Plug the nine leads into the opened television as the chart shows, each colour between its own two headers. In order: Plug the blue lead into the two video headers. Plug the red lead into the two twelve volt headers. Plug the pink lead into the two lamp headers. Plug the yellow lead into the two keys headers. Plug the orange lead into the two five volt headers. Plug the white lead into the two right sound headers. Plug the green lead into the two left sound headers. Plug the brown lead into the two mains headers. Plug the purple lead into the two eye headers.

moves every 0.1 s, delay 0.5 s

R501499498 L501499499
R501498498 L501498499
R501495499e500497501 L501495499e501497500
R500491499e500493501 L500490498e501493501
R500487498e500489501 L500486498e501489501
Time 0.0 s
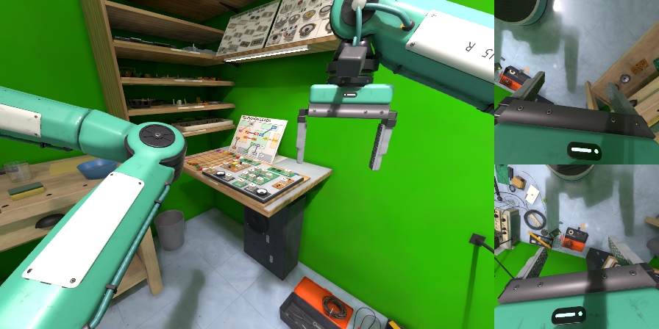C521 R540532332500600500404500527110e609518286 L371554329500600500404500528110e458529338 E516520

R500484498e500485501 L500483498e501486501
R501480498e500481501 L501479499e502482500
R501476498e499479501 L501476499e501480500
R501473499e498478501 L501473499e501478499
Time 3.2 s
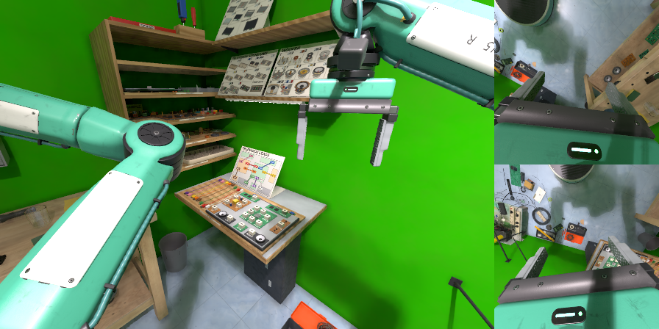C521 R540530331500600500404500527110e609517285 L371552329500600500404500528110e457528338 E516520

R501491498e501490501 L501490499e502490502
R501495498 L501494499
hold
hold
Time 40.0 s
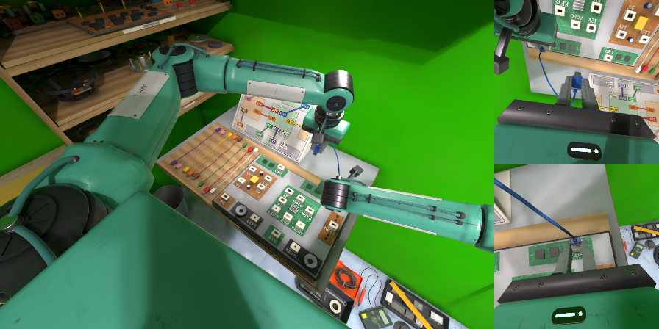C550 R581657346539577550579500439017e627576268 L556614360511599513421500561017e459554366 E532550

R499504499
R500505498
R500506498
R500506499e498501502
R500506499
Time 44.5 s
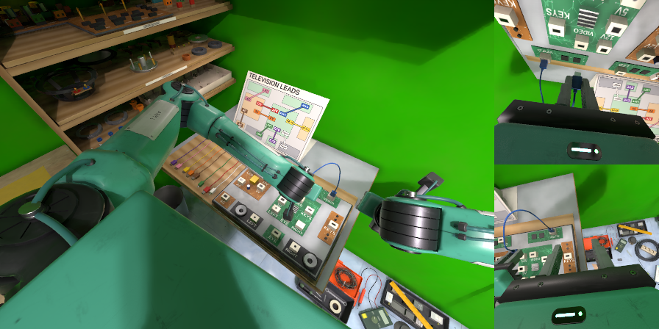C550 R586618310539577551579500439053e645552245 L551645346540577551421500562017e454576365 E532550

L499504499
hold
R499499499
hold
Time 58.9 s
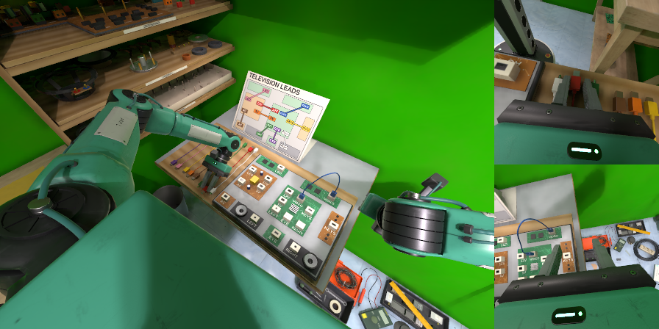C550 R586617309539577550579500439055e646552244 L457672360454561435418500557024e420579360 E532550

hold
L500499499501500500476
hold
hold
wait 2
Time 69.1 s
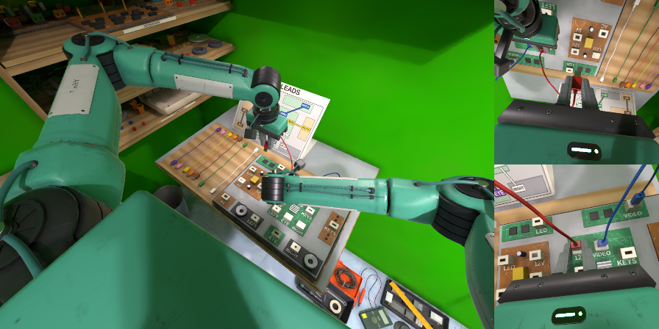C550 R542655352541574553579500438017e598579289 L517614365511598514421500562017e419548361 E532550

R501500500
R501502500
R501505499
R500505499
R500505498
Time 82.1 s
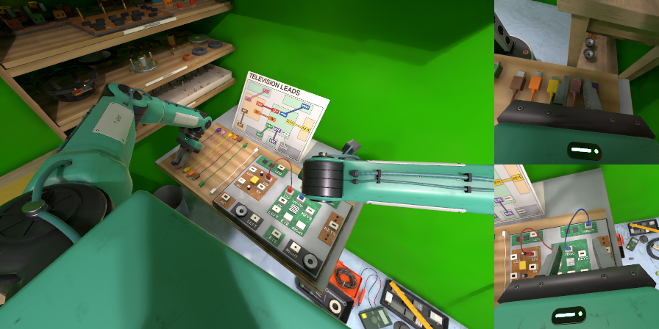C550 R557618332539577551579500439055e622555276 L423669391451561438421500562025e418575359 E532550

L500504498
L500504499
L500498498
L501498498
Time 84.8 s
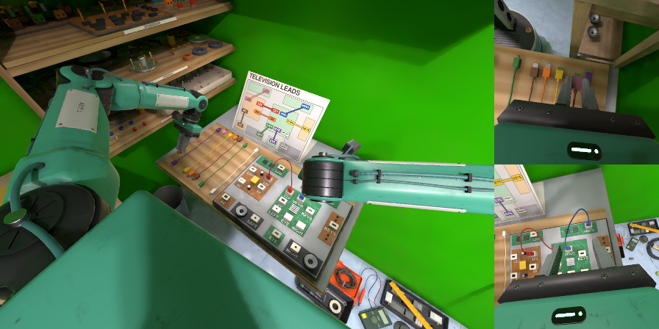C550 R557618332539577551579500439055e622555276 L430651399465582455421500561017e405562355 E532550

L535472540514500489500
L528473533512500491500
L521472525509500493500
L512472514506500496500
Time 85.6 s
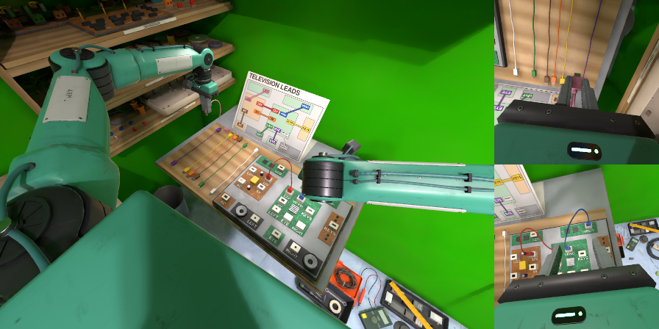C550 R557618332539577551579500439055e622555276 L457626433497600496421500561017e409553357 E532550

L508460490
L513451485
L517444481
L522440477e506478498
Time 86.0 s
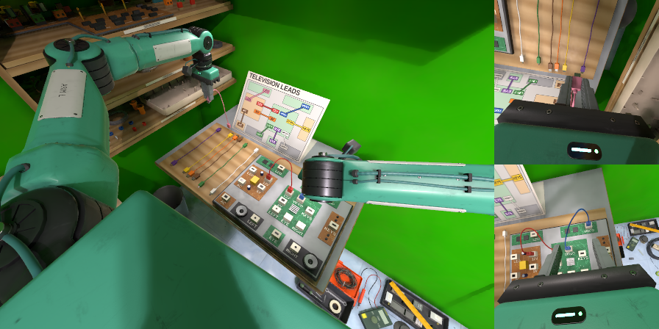C550 R557618332539577551579500439055e622555276 L460614437500600500421500561017e410549357 E532550

R500499499 L526440473500500500500e509475499
R496499505 L531445468e510477499
R490500513 L536451463
R482501524 L541463460
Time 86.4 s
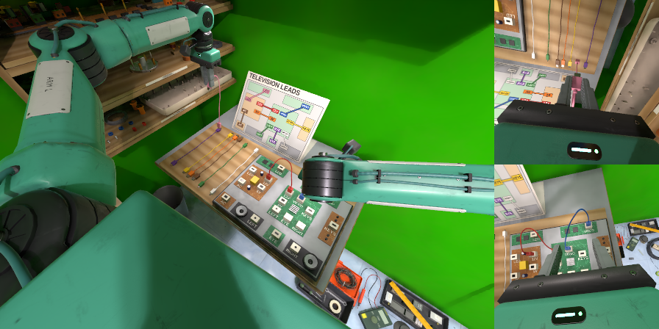C550 R557618332539577551579500439055e622555276 L464595432500600501421500561017e409543356 E532550

R476501533 L545474457e518485503
R473501539 L546487456e518488503
R472500542 L547495455e520491504
R471499543 L546500454e521493505
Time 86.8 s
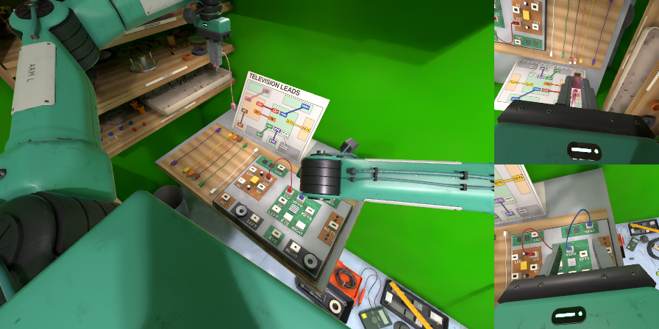C550 R556618334539577551579500439055e621555277 L476571421500600501421499561017e410534355 E532550

R471499542501500500500 L544501455e522493505
R473499537 L541501458e524494505
R477499531 L537501463e525495505
R484498522 L533500468e523495504
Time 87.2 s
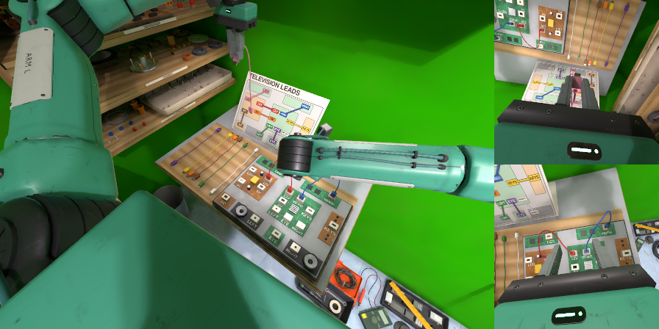C550 R547619347539577550579500439055e610557285 L492562406500600501421499561017e416527355 E532550

R491498513 L529499471e521493502
R495499507 L524499474e519495502
R497499503 L520498479
R499499501 L515499485
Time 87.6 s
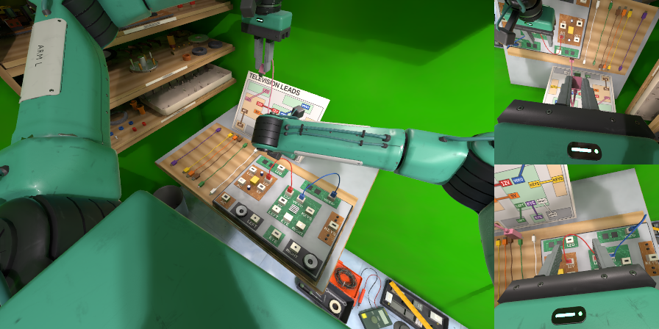C550 R534619366540577550579499439055e593558293 L513562385500600501421499561017e424523357 E532550

L510501489
R500499499
L501499496
hold
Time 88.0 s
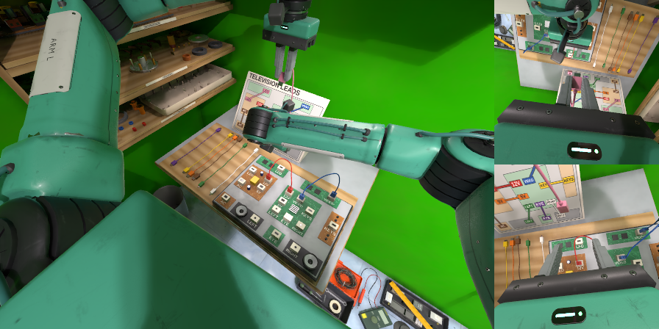C550 R530619372540577551579500439055e585559296 L524563374500600501421500561017e433520357 E532550

hold
hold
hold
L501499498
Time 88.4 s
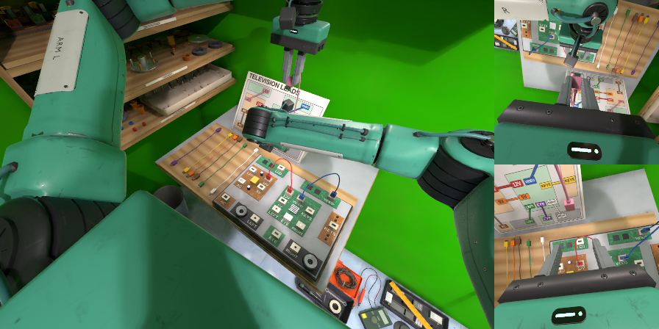C550 R529619373539577551579500439055e585559296 L528563371500600500421500561017e436520358 E532550

hold
hold
hold
hold
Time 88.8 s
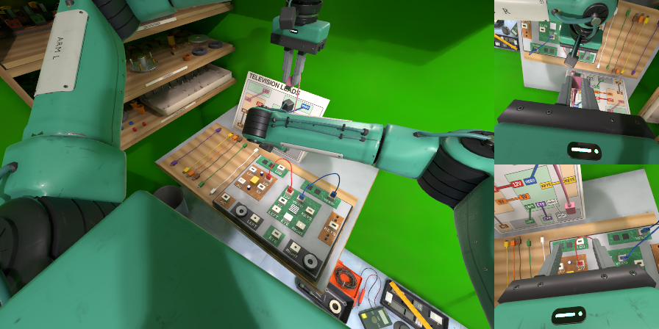C550 R529619373539576551579500439055e585559296 L528563371500600500421500561017e436520358 E532550

hold
hold
hold
hold
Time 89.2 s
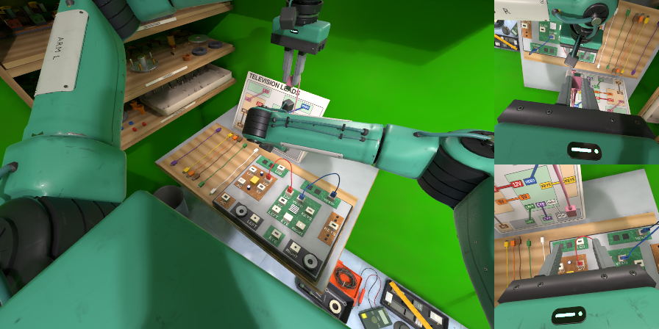C550 R529619373539576551579500439055e585559296 L528563371500600500421500561017e437520358 E532550

hold
hold
hold
hold
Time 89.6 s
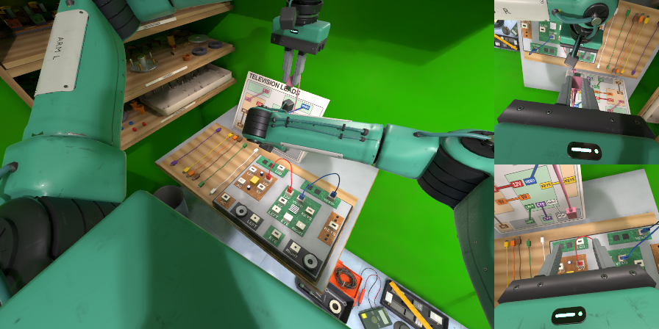C550 R529619373539576551579500439055e585559296 L528563371500600500421500561017e437520358 E532550

hold
hold
hold
hold
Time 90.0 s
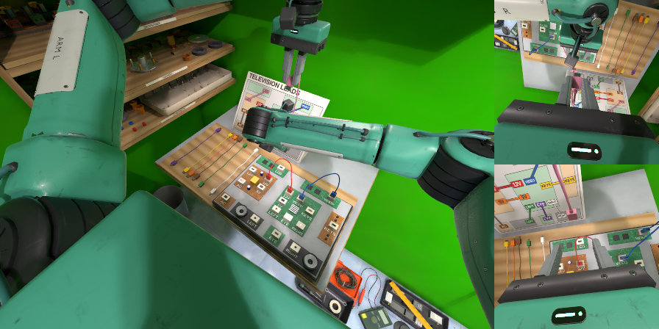C550 R529619373539576551579500439055e585559296 L528563371500600500421500561017e437520358 E532550

R505499505500501500503
R510500512500501500491
R514500517
R516500519500500500483
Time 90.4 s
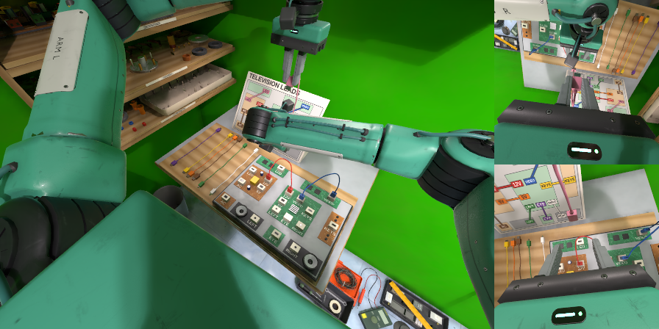C550 R529619373539576551579500439055e585559296 L528563371500600500421500561017e437520358 E532550

R514499516
R510499511
R505498504
R502498500
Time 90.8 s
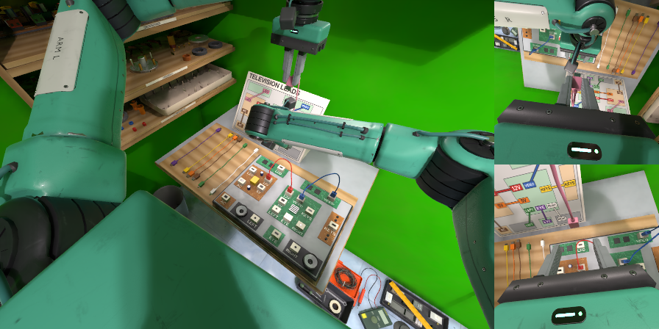C550 R532620377540577550579500438047e585560296 L528563371500600500421500561017e437520358 E532550

hold
R501499498501500500460
hold
hold
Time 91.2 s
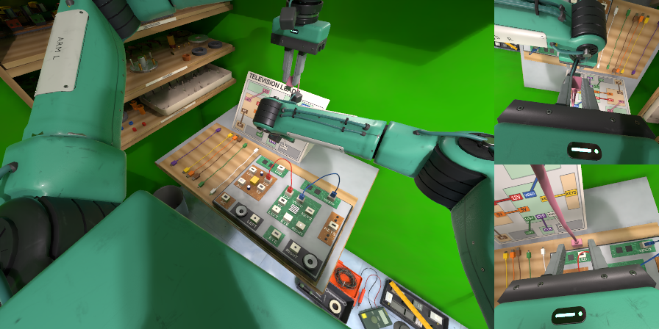C550 R537620383540577550578499438041e585560296 L528563371500600500421500561017e436520358 E532550

hold
hold
hold
hold
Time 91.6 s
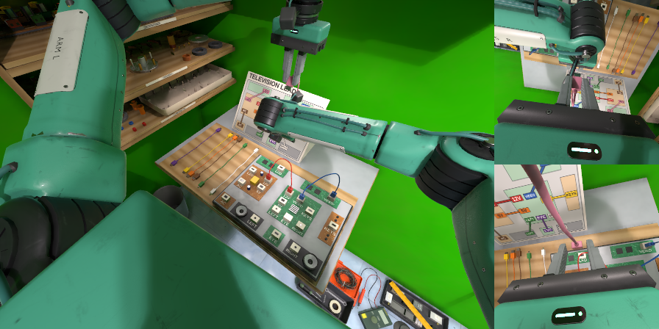C550 R537620383540576551579500438024e585560296 L528563371500600500421500561017e437520358 E532550

hold
R500504499 L498506502501500500500
R500510499 L494514506502500499500
R500519498 L491525512502500498500
R500525498 L489534516502500498500e487518504
R500529498 L486541519503500498500e484519503
R500530498 L484543520504500497500e481523503
R500530497500499501500 L484543520504500497500e483524503
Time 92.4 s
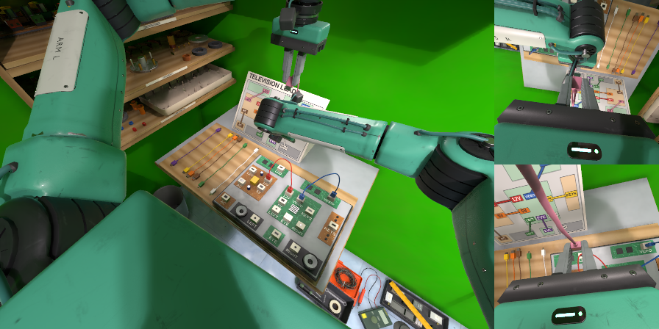C550 R537620384540576551578500438017e585561296 L528564371500600501421500561017e436520358 E532550

R499530497 L486542519504500497500e486521502
R501531497500500500500 L488541518504500498500e489521502
R501530498 L489539517504500498500e492520502
R501529498 L489538517503500498500e491518501
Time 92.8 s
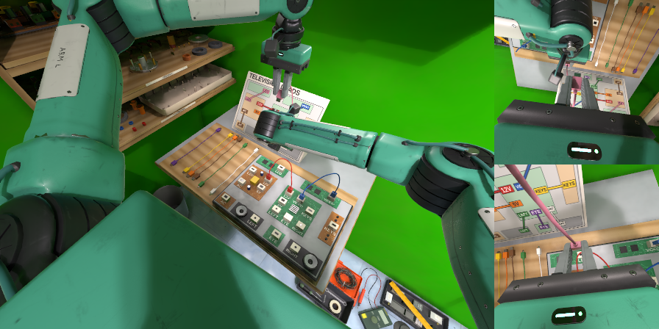C550 R537631383540576551578500438017e584567296 L523578378503600504421500561017e430527359 E532550

R499525498 L490535515503500497500e494517501
R499516499 L493524510
R500509499 L497513504502500499500
R502504499 L500505501
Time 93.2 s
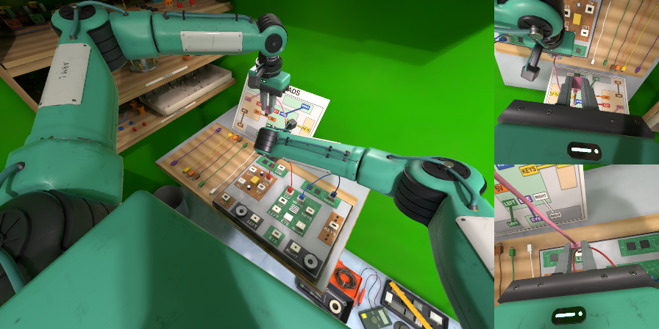C550 R537645383539577551579500439017e582575295 L517597387507599509421500561017e423537360 E532550

R501504498 L500503500
hold
R500500498
hold
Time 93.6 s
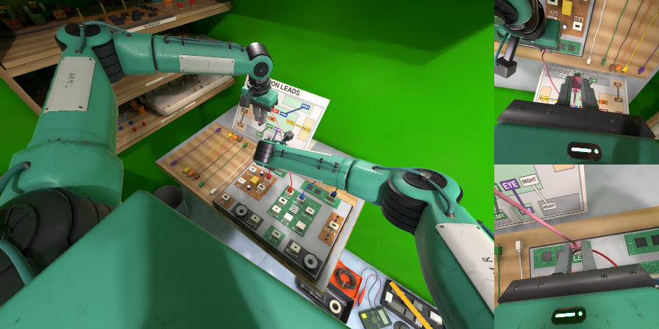C550 R537656383540577551579500439017e579581294 L512612394510599513421500561017e419543360 E532550

hold
hold
R501501499
R500503499
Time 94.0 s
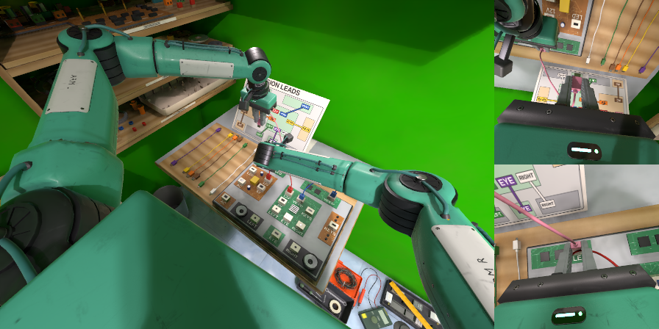C550 R537658383539577551579500439017e578582294 L512614395510598514421499561017e419544360 E532550

R500505498
R500505498
R501504499
R501505499
R501506499
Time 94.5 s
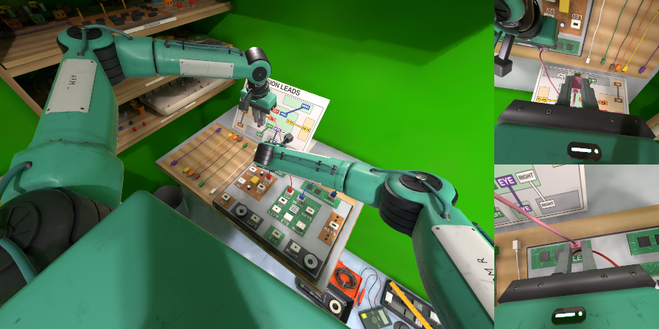C550 R537658383540577551579500438017e578582294 L512614395510598514421499561017e419544360 E532550

R501507499
R501508499
R501509499
R501509499
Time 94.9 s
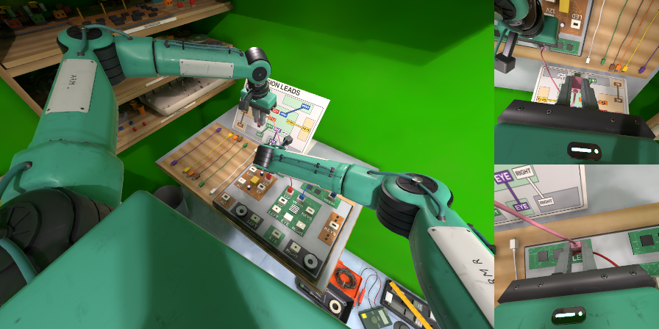C550 R537660383540576551579500439017e578584294 L512614395510598514421499561017e419544360 E532550

R501499499
hold
hold
hold
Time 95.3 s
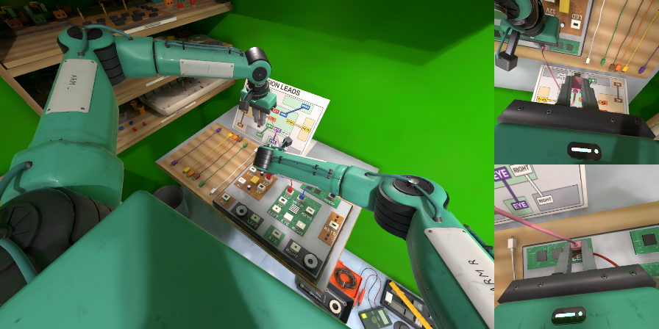C550 R537662384540576551579500439017e577585294 L512614396510598514421499561017e419544361 E532550

hold
hold
R501500498
R501501498500500500500
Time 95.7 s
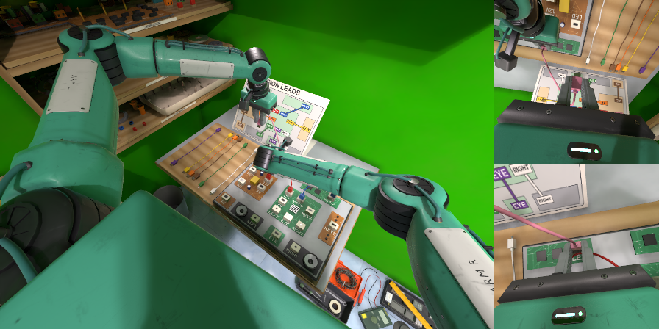C550 R537662383540577550579500438017e577585294 L512614396510598514421500561017e419544360 E532550

hold
hold
R500499499500500500500
hold
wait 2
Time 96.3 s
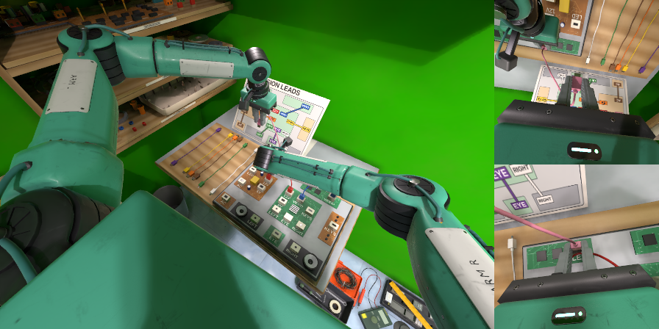C550 R537662383539577551579500439017e577585294 L512614395510598514421500561017e419544360 E532550

R501499498500500500515
R501499498500500500513
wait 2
R499496497
R497491494
R495483491
R495474491
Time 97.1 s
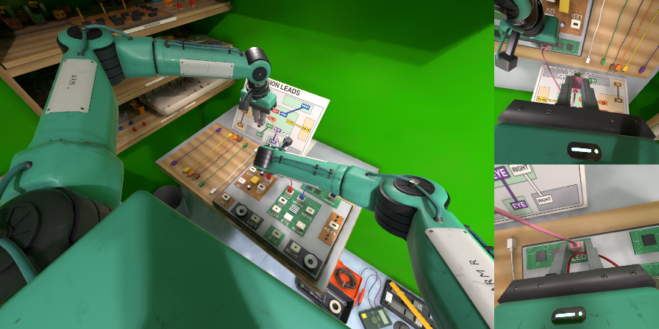C550 R537662383540577551579500439030e577585294 L512614395510598514421500561017e419544360 E532550

R497465491500500500503 L500501497501500499500
R500457486 L498508493504500497500
R503454477500500500507 L496517488507500495500
R506456465e529472495 L494526483510500492500
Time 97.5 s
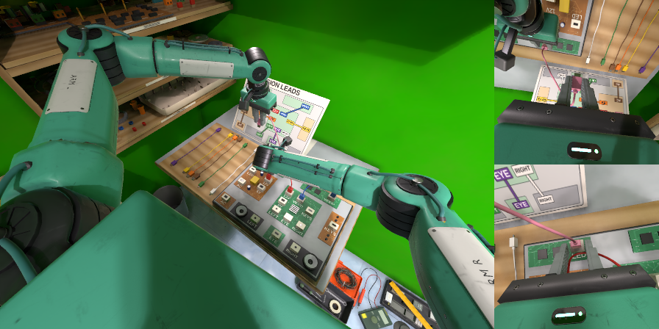C550 R536660382539577551579500439030e578584294 L512614395510598514421500561017e419544360 E532550

R508461456499501500507 L494532479512500490500
R510465452499501500500 L493535477514500489500
R510468453500500500506 L493534479513500489500
R510470456 L494534481512501490500
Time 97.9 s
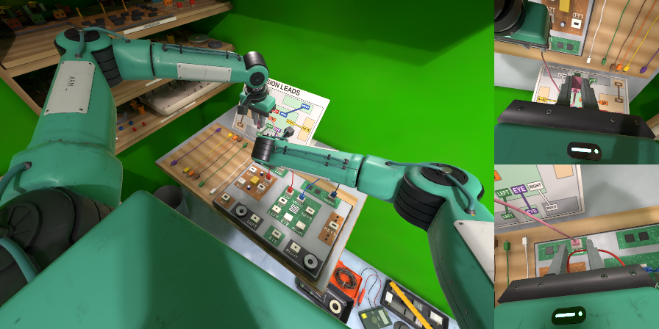C550 R535644377539577551579500439040e583577294 L511617394513598518421499561017e417545359 E532550

R508475463499501500500 L496532485510501492500e493519496
R506482474 L497530489507500494500e499518498
R504490484 L499528494505500496500e501517500
R502495493 L500529496504500497500
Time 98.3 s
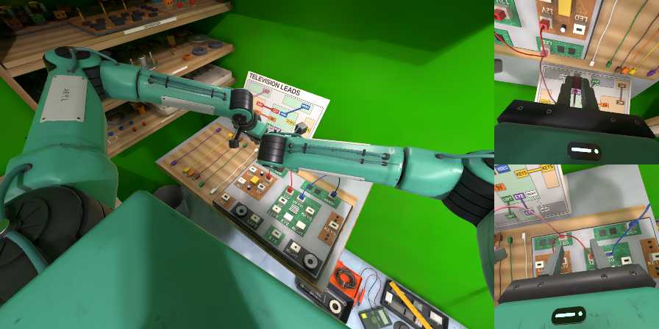C550 R539628359539577551579500439053e597566291 L509631386526590535421500561017e407553356 E532550

R500499497500500499505 L500527498
L500519499502500499500
R501499498500500500497 L500512499
L500507499
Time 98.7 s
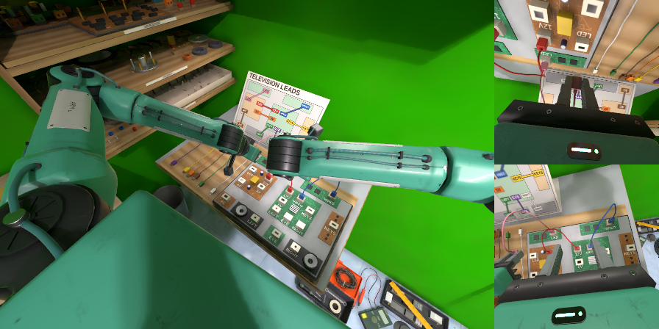C550 R541619346539577551579500439053e606560287 L507643381535582545421500561017e402561354 E532550

L501503499
hold
L500499499
hold
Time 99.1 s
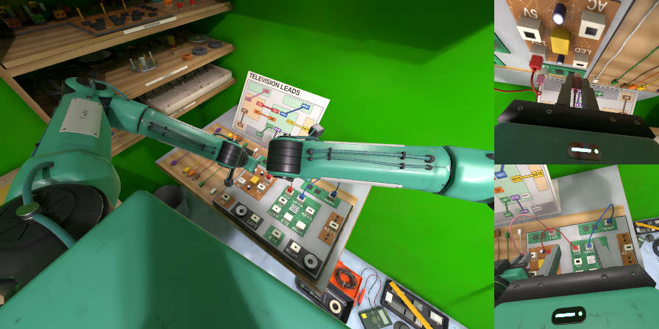C550 R542618345540577550579500439057e606559287 L507656380538579549421500561017e404568354 E532550

hold
R500499498
hold
hold
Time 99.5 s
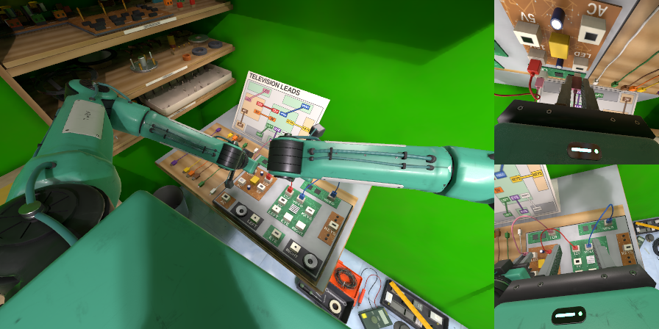C550 R542618345539577550579500439056e607559287 L507657380538579549421500561017e404569354 E532550

hold
L500499499
L499500499
L499502499
L500503499
L500504499
L500505498
L500505498
